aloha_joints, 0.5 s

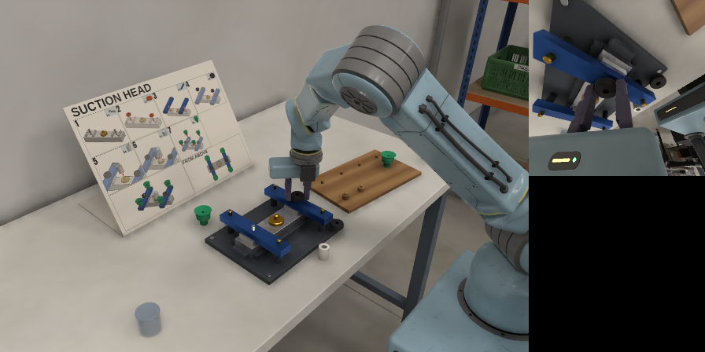R joints -51 44 -62 117 35 60 168, 495 57 936, 0 0 -100, -70 -72 0, 29. Torso joints 518. Base. Camera -38 772 1535, 57 -63 -53, -74 -67 0
[-0.891, 0.764, -1.081, 2.051, 0.615, 1.053, 2.926, 0.40, 0.518, 0.000, 0.000, 0.000]

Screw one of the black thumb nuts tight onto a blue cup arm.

[-0.892, 0.764, -1.081, 2.051, 0.615, 1.053, 2.926, 0.58, 0.518, 0.000, 0.000, 0.000]
